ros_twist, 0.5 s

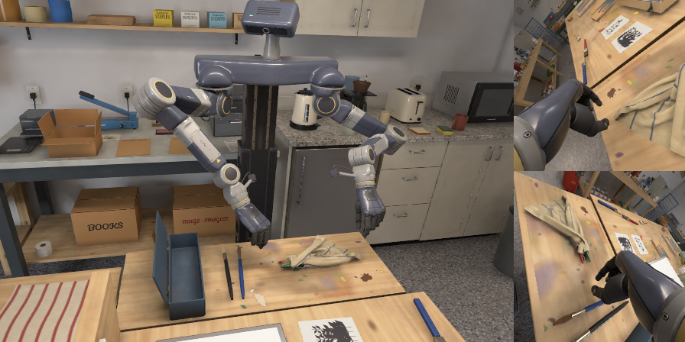R 446 -116 78, 0 0 -100, 72 70 0, 3, tips 15 34 124, 16 60 125, 7 44 74, -10 40 66, -21 39 60. L 469 223 113, 0 0 -100, -100 1 0, 17, tips 15 -24 124, 15 -69 125, 6 -44 74, -10 -40 66, -22 -39 59. Base. Camera 1336 -342 777, -87 21 -44, 21 98 5

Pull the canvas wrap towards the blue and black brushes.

right_twist: {linear: {x: -0.001, y: 0.000, z: -0.001}, angular: {x: 0.00, y: 0.00, z: 0.00}}
right_gripper: {position: 0.003}
right_thumb: {thumb_x: 0.000, thumb_y: 0.000, thumb_z: 0.000}
right_index: {index_x: 0.000, index_y: 0.000, index_z: 0.000}
right_middle: {middle_x: 0.000, middle_y: 0.000, middle_z: 0.000}
right_ring: {ring_x: 0.000, ring_y: 0.000, ring_z: 0.000}
right_little: {little_x: 0.000, little_y: 0.000, little_z: 0.000}
left_twist: {linear: {x: 0.016, y: -0.016, z: -0.070}, angular: {x: 0.00, y: 0.00, z: 0.23}}
left_gripper: {position: 0.018}
left_thumb: {thumb_x: 0.000, thumb_y: 0.000, thumb_z: 0.000}
left_index: {index_x: -0.002, index_y: -0.002, index_z: 0.000}
left_middle: {middle_x: 0.000, middle_y: 0.000, middle_z: 0.000}
left_ring: {ring_x: 0.000, ring_y: 0.000, ring_z: 0.000}
left_little: {little_x: 0.000, little_y: 0.000, little_z: 0.000}
cmd_vel: {linear: {x: 0.000, y: 0.000}, angular: {z: 0.000}}
